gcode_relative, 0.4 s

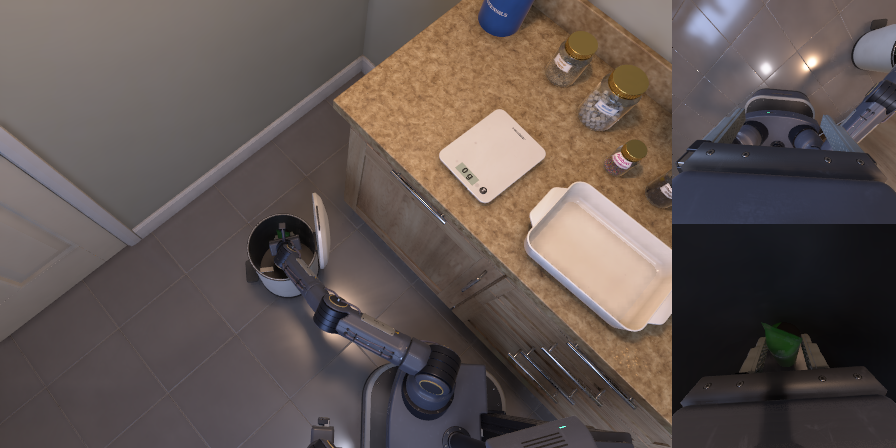R 564 -677 209, 14 -57 -81, -96 -28 3, 48. L 377 -5 783, 0 0 -100, 0 -100 0, 110. Camera 375 -140 1968, 0 -32 -95, -100 -5 2

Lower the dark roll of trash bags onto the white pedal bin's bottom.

T1 G91 G1 X1.3 Y-6.0 Z-24.3 A-0.5 B-2.5 C0.1 S42.6
T2 G91 G1 X-0.2 Y0.2 Z0.1
